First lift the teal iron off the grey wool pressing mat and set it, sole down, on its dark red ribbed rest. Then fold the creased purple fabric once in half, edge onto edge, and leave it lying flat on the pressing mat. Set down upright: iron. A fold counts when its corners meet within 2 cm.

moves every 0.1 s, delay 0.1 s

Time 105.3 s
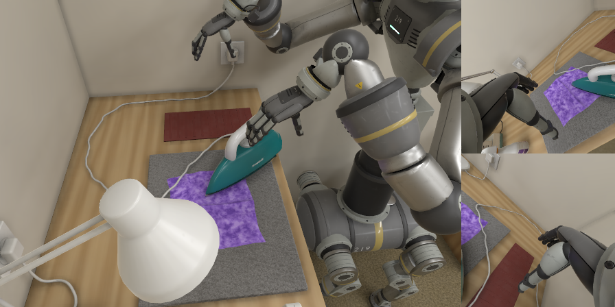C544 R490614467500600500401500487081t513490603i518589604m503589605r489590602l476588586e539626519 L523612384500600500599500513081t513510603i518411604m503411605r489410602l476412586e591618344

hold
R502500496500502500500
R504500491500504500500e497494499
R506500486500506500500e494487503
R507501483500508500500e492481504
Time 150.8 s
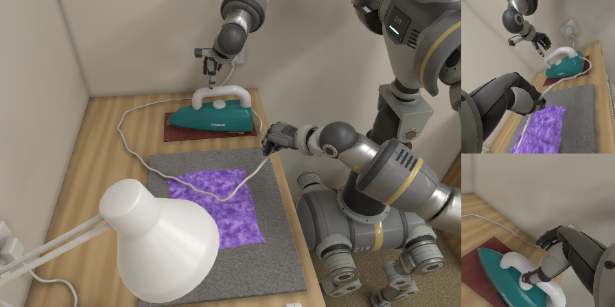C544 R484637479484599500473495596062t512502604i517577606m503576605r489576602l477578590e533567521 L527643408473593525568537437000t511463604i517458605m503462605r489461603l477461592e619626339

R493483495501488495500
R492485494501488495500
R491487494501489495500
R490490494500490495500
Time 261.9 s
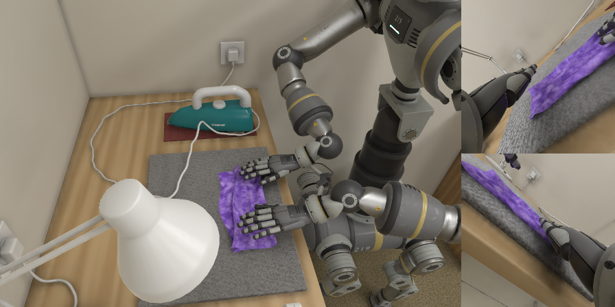C544 R528687415462593496408462488025t547587563i522621581m504629585r486621582l467602574e544632493 L525677371462592495592539511025t547413562i523380581m504371585r485378582l466397571e640645355

R495502499 L496504500
R494501499 L495505500
R493500499 L495505500
R492500499 L496505500
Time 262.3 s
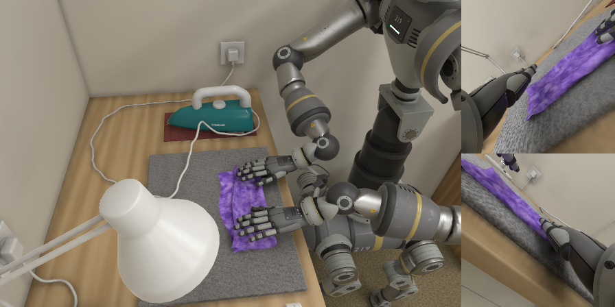C544 R525688415463593496408462488025t547587563i522621581m504629585r486621582l467602574e544632493 L523680371463593495592538512025t547413562i523380581m504371585r485378582l466397571e638646355

R493500499 L497505500
R493500499 L496505500
R493500499 L495504500
R492500499 L495504499
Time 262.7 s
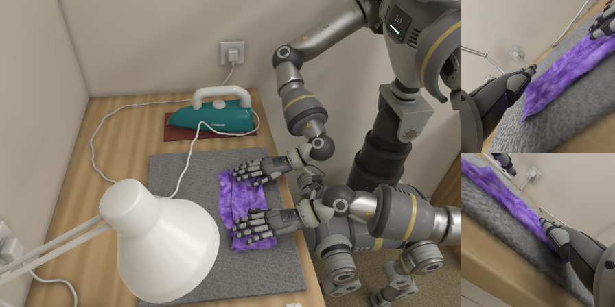C544 R522688414462593496408462488025t547587563i522621581m504629585r486621582l467602574e544631493 L521682370463593495592538511025t547413562i523380581m504371585r485378582l466397571e636648356

R492499499 L496505499
R492499499 L496504500
R491500499 L496504500
R491500499 L496503499
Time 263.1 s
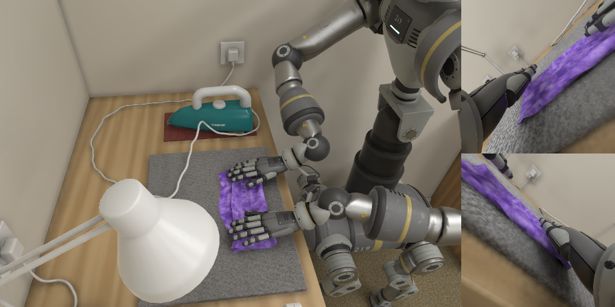C544 R519688414462593496408462488025t547587563i522621581m504629585r486621582l467602574e543631493 L520683370463593495592538511025t547413562i523380581m504371585r485378582l466397571e635648357

R491500499e497495499 L496503499
R492500500 L496502499
R493500500 L496502500
R493500499 L496502500
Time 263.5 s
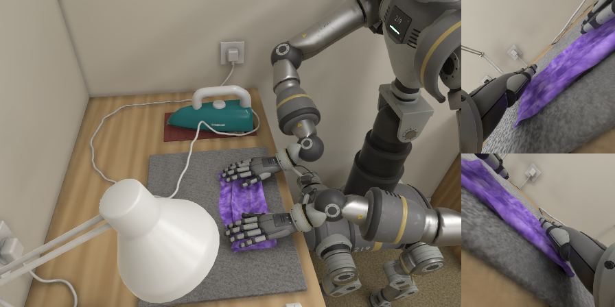C544 R515688413462593496408462488025t547587563i522621581m504629585r486621582l467602574e542629493 L518685370463593495592538512025t547413562i523380581m504371585r485378582l466397571e633649357

R494500499 L497502500
R496501499 L498502500500500499500
hold
R500500500
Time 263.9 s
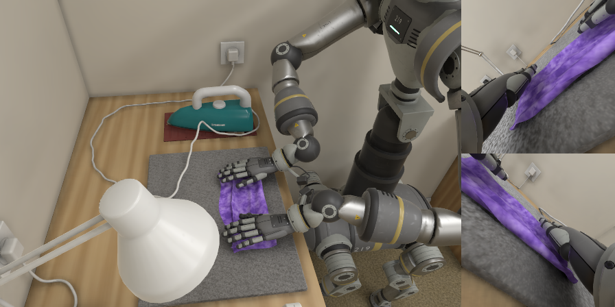C544 R513688413462593496408462488025t547587563i522621581m504629585r486621582l467602574e542629492 L517685370464593495592537511025t547413562i523380581m504371585r485378582l466397571e632650358

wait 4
R499501500 L500501500500500501500
L500503499
R499502500500500501500 L500504499500500501500
R499503500500500502500 L499504500500500502500
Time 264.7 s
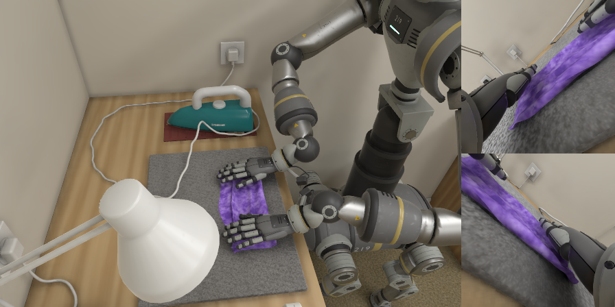C544 R513688413462593496408462488025t547587563i522621581m504629585r486621582l467602574e542629493 L517686370463593495592538511025t547413562i523380581m504371585r485378582l466397571e632650358

R499504500500500502500 L499505501
R499503500499500502500 L499506501499500502500
R499503500 L499506500499500502500
R499504500500500502500e504506501 L499505500500500502500
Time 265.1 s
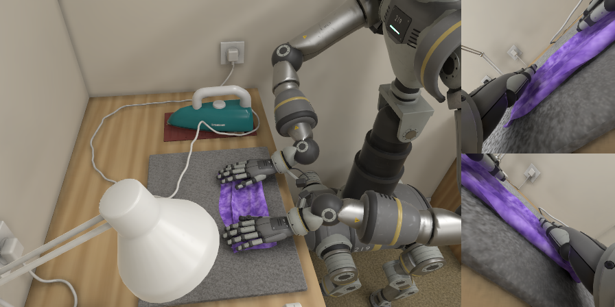C544 R512690413460591495409459488025t547587563i522621581m504629585r486621582l467602574e543630492 L516688370460592494591540511025t547413562i523380581m504371585r485378582l466397571e632652360

R499503499500500502500 L499505500500500502500
R499503499e505508501 L499505501500500502500
R500502500500500501500 L499504500
R500502501500500501500 L499503500500499501500
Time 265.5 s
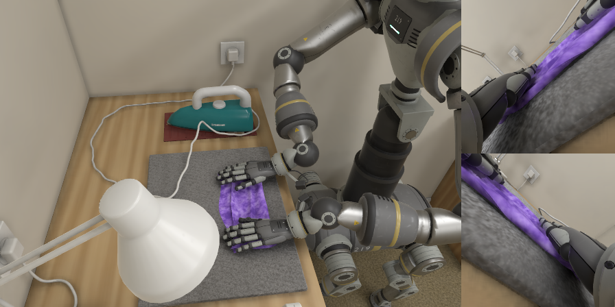C544 R512691413458591495410458488025t547587563i522621581m504629585r486621582l467602574e545633492 L516690370457590494590543511025t547413562i523380581m504371585r485378582l466397571e633654363

hold
hold
hold
L500500500
R500502500 L500502500
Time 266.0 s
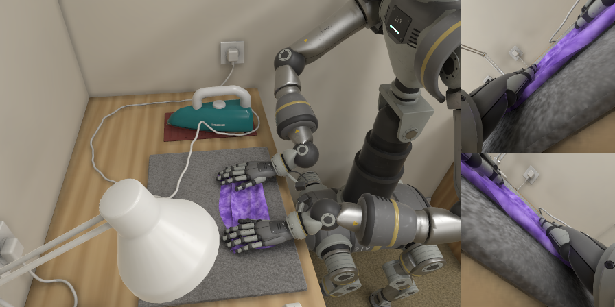C544 R511691413457590495411457488025t547587563i522621581m504629585r486621582l467602574e545633492 L515691370457590494589544512025t547413562i523380581m504371585r485378582l466397571e633654364

R501504500 L500504500
R501505500 L500505500
R500505500 L500505500
R500506500 L501506500m500501501
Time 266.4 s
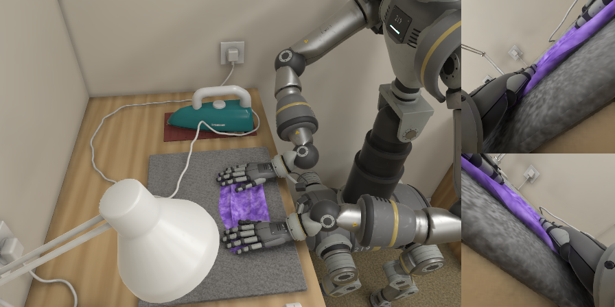C544 R512693413457590495411457488025t547587563i522621581m504629585r486622582l467602573e546634492 L515692370457590494589544512025t547413562i523379581m504371585r485378582l466397571e633655364

R500506500500500500500m500499501r499500500l499501498 L501506500m500500501
Ri500499501l499501498
Rl499501498 L501506500t500500501
Rm500499502r500499501l499501497
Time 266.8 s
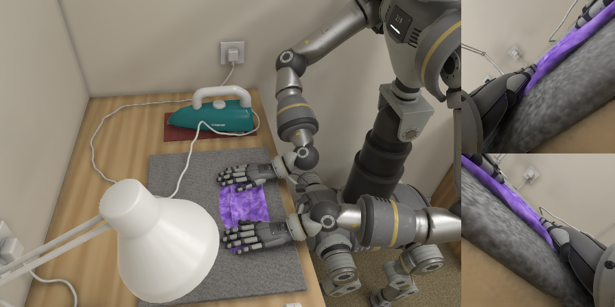C544 R512693413456590495411456489025t546588562i522621580m504629585r485622581l467603573e546635492 L515692370456590494589544512025t547413562i523379581m504370585r485378581l466397571e633655364

Rl499501497 Lm500500499
Ri500499502l499501497 L500506499
Rm499499501l499501497 Lm500501501
Ri500498502l499501497
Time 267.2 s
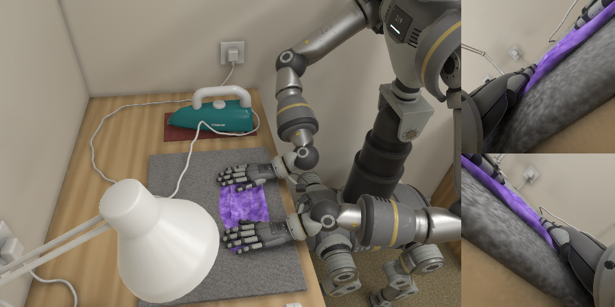C544 R512693413456590495411456489025t546588562i522621581m504629585r485622581l466603572e546635492 L515692370456590494589544512025t547413562i522379581m503371584r485378581l466397571e633655365

Rl499501496
Rr500498502l499502495 Li500501501
Rl500500499
Rt501499501l501500501
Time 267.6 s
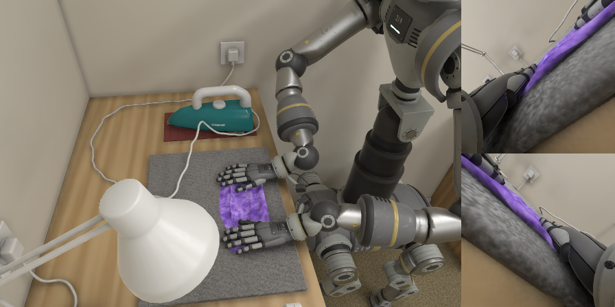C544 R512693413456590494411456489025t546588562i522621581m503629585r485622581l466604569e546635492 L515692370456590494589544512025t547412562i522379581m503371585r485378581l466397571e633655365

Ri500498502l501500501
Rm500499502l501499502
R500506500i500498503 Lt499501501m501501501
Rr500498503
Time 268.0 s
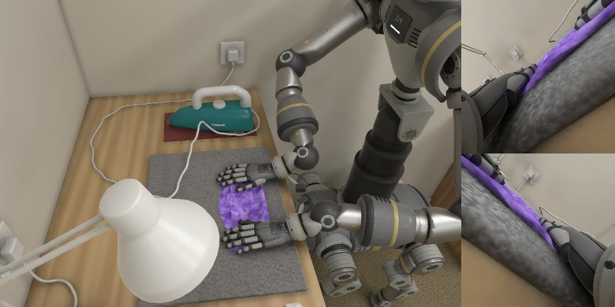C544 R511693413456590494411456489025t547587562i522621581m503629585r485622581l467603571e546635492 L515692370456590494589544512025t547412562i522379581m503371585r485378581l466397571e633655365

Lt500501501
Rm500499501
Li500501501m499501501
Ri500498502 Lt502501501
Rm500498501
Ri500497502m500499500r499498502 Li500501502
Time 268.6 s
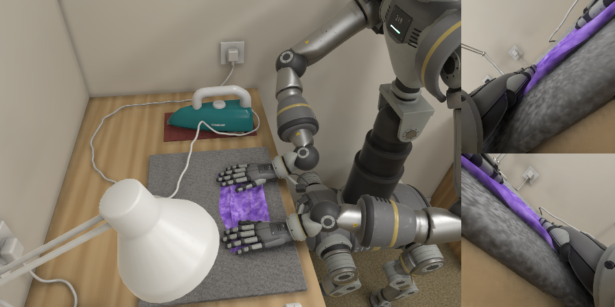C544 R512693413455589494411455489025t547587563i522621581m503629586r485622582l467603572e546635492 L515692370456590495589544512025t546413563i523380581m504371585r485378581l466397571e633655364

Rm500499501
Rm500499500 Li500501501m500501502
Rm500499501 Li499500500
Rm501499499
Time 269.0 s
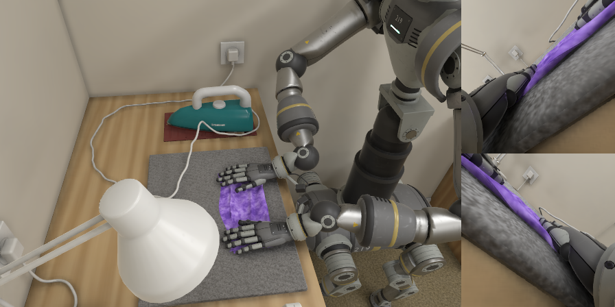C544 R511693413455589494411455489024t547587563i522620581m503629586r485622582l467603572e546635492 L515692370456590494589544512025t546413563i523380582m504371585r485378581l466397571e633655365

Rm501498500 Li500501501m499502502
Rm501499499r500498502 Lt502501501i500501501m499503503
Rm500500498 Li500500499m500502502
Ri500498503m500498500 Li501500500m500501500
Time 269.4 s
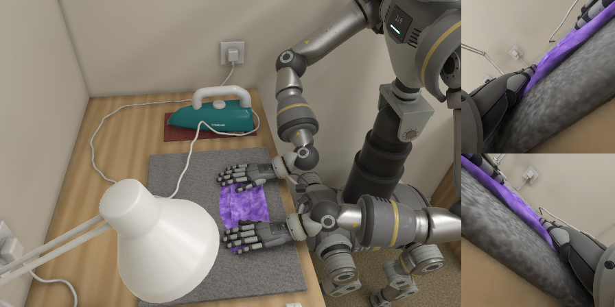C544 R511693413456589494411455489024t547587563i522620581m504628585r485622582l467603572e546635492 L515692370456590494589545512025t547413563i522380582m503371586r485378581l466397571e633655365

Rm500498502
hold
Rm500500501 Lm500502502
Rm500500501 Lt500500501
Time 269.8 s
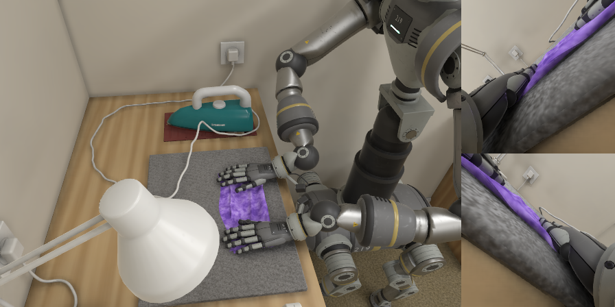C544 R512693413456589494411455489024t547587563i522620581m504628585r485622582l467603572e546635492 L515692370456590494589544512025t547413562i523379581m503371585r485378581l466397571e633655365

Rm499499502
Rm499500501 Lt501501501
Rm500499502 Lt499500501
R500505501m500499502r500497503 Li499500500m501501502
R500503501m500500501 L500504499
R500499500 L500500498t501501501
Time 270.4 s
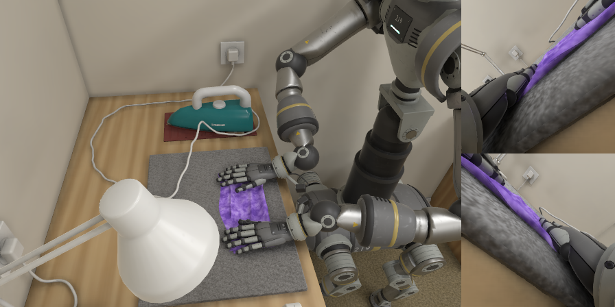C544 R512693413456589494411455489025t547587563i523620581m504629586r485622582l467603572e546635492 L515692370456590494589544512025t547413562i522379581m504371586r485378581l466397571e633655364

R501495500501500498500 L501495498m500501501
R501491501500500498500m500501498 L502490499500500498500t499500500
R502487501500500497500i500500501r499500500 L503487500500501497500
R503485501501500496500t499501499i500502498r500502498 L503485500500501496500m500499499
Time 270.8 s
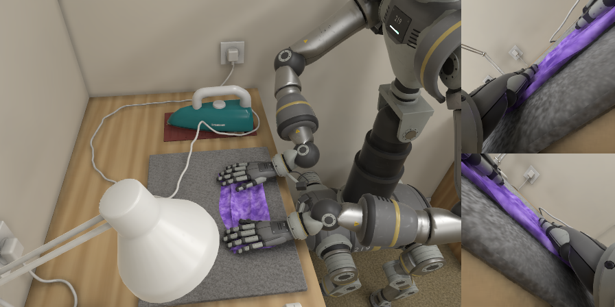C544 R512691413457590495410457488024t547587563i522618584m504629586r485619584l467603572e545634493 L516690370458590494590543512025t548413563i522379581m504372587r485378581l466397571e633654363

R504485501501500496500m500501498 L505484500500500496500
R505486500500500495500e494491503 L506484500501500496500
R507487501501500495500i500499500r500501499 L507485500501500495500
R508486501501500495500 L507486500500500495500
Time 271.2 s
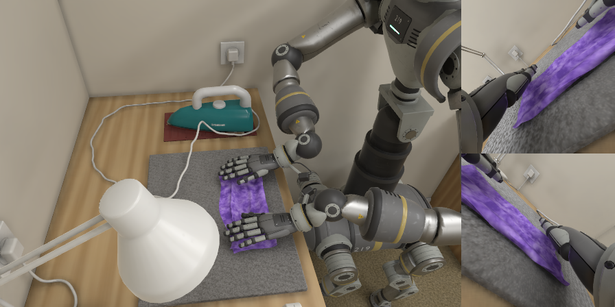C544 R514683413464593496408464488022t546588562i522618584m504627588r485621582l467603572e542630495 L519682370464593495592537512025t547413563i522379581m504371586r485378581l466397571e633648356

R509487502501500495500i500503496 L508487500500500496500
R509489503501500496500 L509488500501500496500
R510491502500500496500 L511489500501500496500
R510492501500500496500 L511490500500500496500
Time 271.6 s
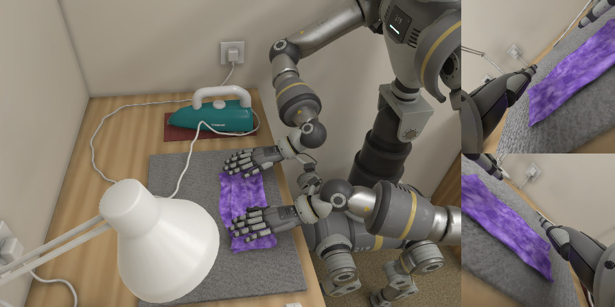C544 R518678415470595497405470487022t546588562i522618585m504627588r485622582l467603572e541628497 L522677370470595496594531512025t547413563i522379581m504371586r485378581l466397571e634643351

R510493502501500496500i500499500 L511491499500501496500
R509494501501500497500i500502497 L510493500500501496500
R508495501501500497500 L509495500500500497500
R507496501e498497500 L508496500501500498500
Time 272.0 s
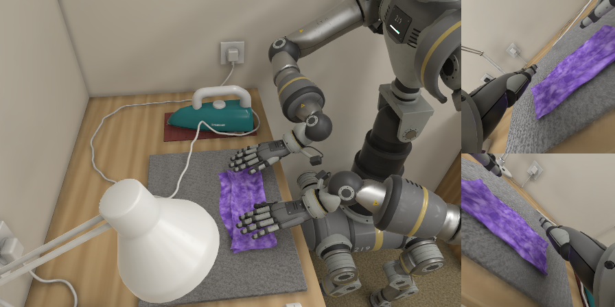C544 R523675415475597498404475487022t546588562i522617586m504627588r485622582l467603572e541628497 L527673370475597496596525511025t547413563i522379581m504371586r485378581l466397571e636638348

R504498501500500499500 L505497500
L501499500500500499500
hold
hold
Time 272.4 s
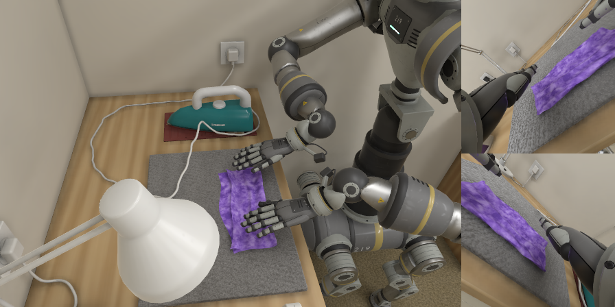C544 R524674415477597498404477487022t546588562i522618585m504627588r485622582l467603572e540627497 L529672370477597497596524512025t547413563i522379581m504371586r485378581l466397571e637637347

hold
hold
R500502499 L499502500
R500503498 L498504499500500501500
R500504497500501501500 L497505498
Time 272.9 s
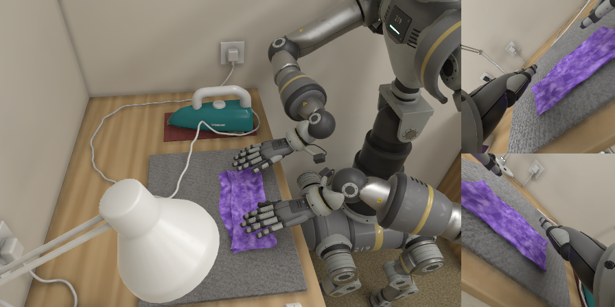C544 R524675415477597498404477487022t546588562i522618585m504627588r485622582l467603572e541627497 L528672370477597496596524512025t547413563i522379581m504371586r485378581l466397571e637637347

R500505497500501502500 L496506498500500501500
R500506497 L495507498500501502500
R500506497499500501500 L495508498500501502500
R500506497499501502500 L495508499500500502500
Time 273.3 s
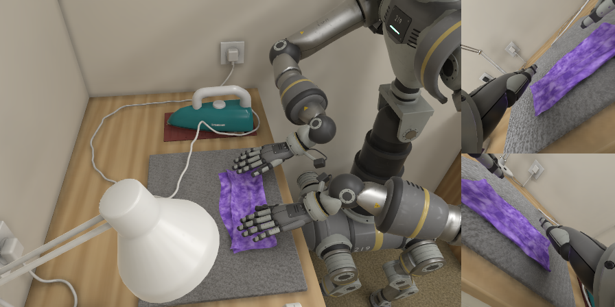C544 R524677414475597498404475488022t546588562i522618585m504627588r485622582l467603572e542629495 L526676369474597497596526511025t547413563i522379581m504371586r485378581l466397571e636639348

R500507497500501502500 L496508499500500502500
R500508496500501502500 L496509499500501502500
R499509496500501502500 L496510498500501502500
R499509497500500502500 L496510499500501502500
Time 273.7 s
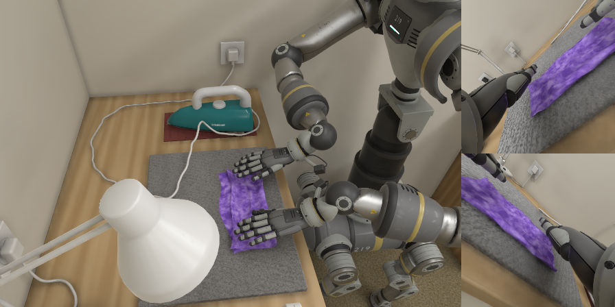C544 R524680412472596498405472490022t546588562i522618585m504627588r485622582l467603572e544631493 L524679368471596497595529510025t547413563i522379581m504371586r485378581l466397571e636642350

R499510498499500502500 L497510499500501502500
R498510499499501502500 L497510499500500502500
R499509499500501502500 L498511499500500502500
R499508499e507509499 L498510500
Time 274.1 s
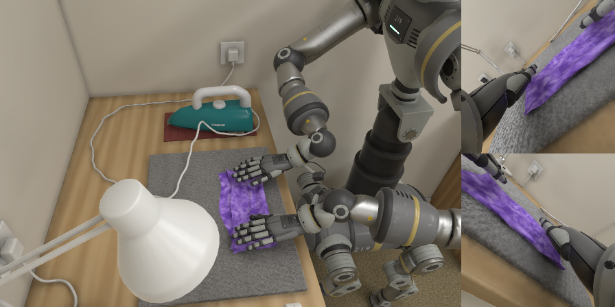C544 R523684412469595497405469491022t546588562i522618585m504627588r485622582l467603572e545633492 L523683368469595497594531509025t547413563i522379581m504371586r485378581l466397571e636643352

R499508500500500501500 L499509500
R499508501e507510502 L500508500
R499507500 L501507500
R500506499e506510501 L501506500
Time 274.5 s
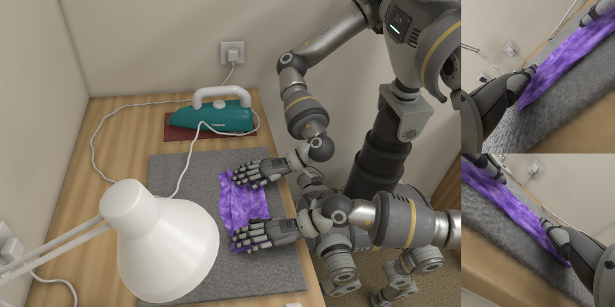C544 R523688411468595498406468491022t546588562i522618585m504627588r485622582l467603572e548636492 L523687368468595497594532509025t547413563i522379581m504371586r485378581l466397571e636645354

R500505500 L500505500
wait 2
Rm500503496 L500500500
Rm500502497
hold
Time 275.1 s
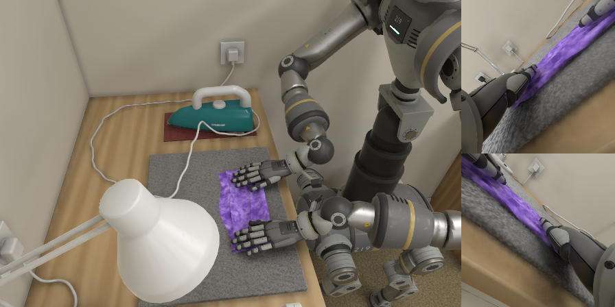C544 R523689411468595498406468491022t546588562i522618585m504627588r485622582l467603572e549639493 L523689368468595497594532509025t547413563i522379581m504371586r485378581l466397571e636646355

R500501500 L500501500
hold
Rm500503496 L500501500
R500502500i500499500m500503496 L500502500
Ri501502497m500503495
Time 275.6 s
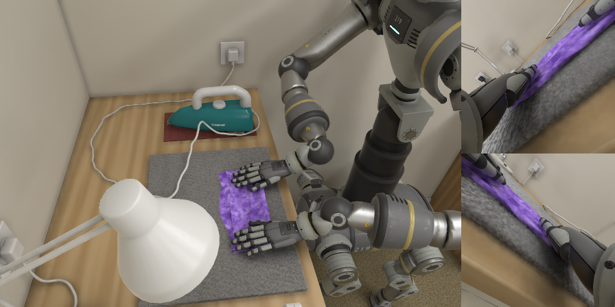C544 R523689411468595497406468491022t546588562i522618585m504628588r485622582l467603572e549639493 L523689368468595497594532509025t547413563i522379581m504371586r485378581l466397571e636646355

Ri500499500m500503495 L501502500
R500502500i501503496m500503496
Ri501500499m500501498 L500502500
Ri501503495
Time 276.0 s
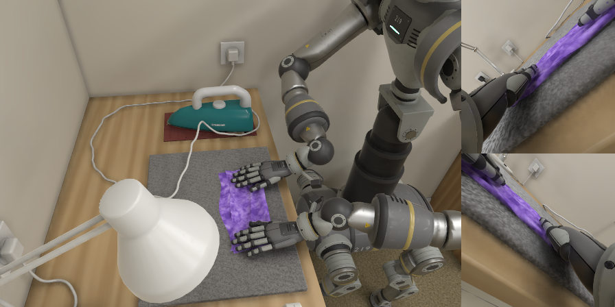C544 R523690411468595497406467491023t546588562i522619584m504628587r485622582l467603572e549639493 L523690368468595497594532509026t547413563i522379581m504370585r485378581l466397571e636647355

Ri501501497 L500502500
Ri501501497
Ri501501496 Li501501501m500502502
Rm500501497
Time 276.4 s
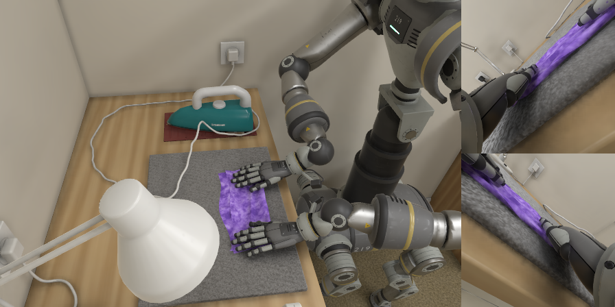C544 R523690411468595497406467491024t546588562i523620583m504628587r485622582l467603572e549639492 L523690368467594497594533509026t547413563i522379581m504370584r485378581l466397571e636647355

R499501499i500502496 Lm500503503r500501501
R498501499i500501499m499501497 L501501500
R497501500500499500500m500501496 L501502500500499500500
R497501500i499499502 L501502500m500503504
